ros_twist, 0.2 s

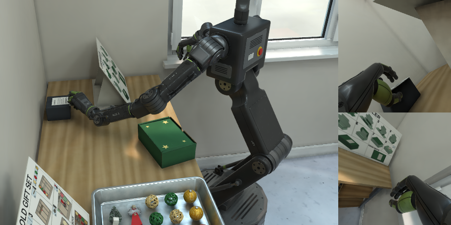R 431 -135 952, 13 5 -99, 92 36 14, 6, tips 14 36 125, 21 57 125, 4 58 125, -13 58 122, -28 60 110. L 603 528 877, 88 -2 -47, -47 1 -88, 35, tips 15 -22 124, 23 -72 125, 6 -72 125, -10 -40 66, -21 -39 60. Base. Camera -762 1539 1791, 52 -69 -51, -79 -62 2

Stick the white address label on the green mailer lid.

right_twist: {linear: {x: 0.000, y: 0.000, z: 0.000}, angular: {x: 0.00, y: 0.00, z: 0.00}}
right_gripper: {position: 0.006}
right_thumb: {thumb_x: 0.000, thumb_y: 0.000, thumb_z: 0.000}
right_index: {index_x: 0.000, index_y: 0.000, index_z: 0.000}
right_middle: {middle_x: 0.000, middle_y: 0.000, middle_z: 0.000}
right_ring: {ring_x: 0.000, ring_y: 0.000, ring_z: 0.000}
right_little: {little_x: 0.000, little_y: 0.000, little_z: 0.000}
left_twist: {linear: {x: 0.024, y: -0.001, z: -0.004}, angular: {x: 0.00, y: 0.00, z: 0.00}}
left_gripper: {position: 0.035}
left_thumb: {thumb_x: 0.000, thumb_y: 0.000, thumb_z: 0.000}
left_index: {index_x: 0.000, index_y: 0.000, index_z: 0.000}
left_middle: {middle_x: 0.000, middle_y: 0.000, middle_z: 0.000}
left_ring: {ring_x: 0.000, ring_y: 0.000, ring_z: 0.000}
left_little: {little_x: 0.000, little_y: 0.000, little_z: 0.000}
cmd_vel: {linear: {x: 0.000, y: 0.000}, angular: {z: 0.00}}
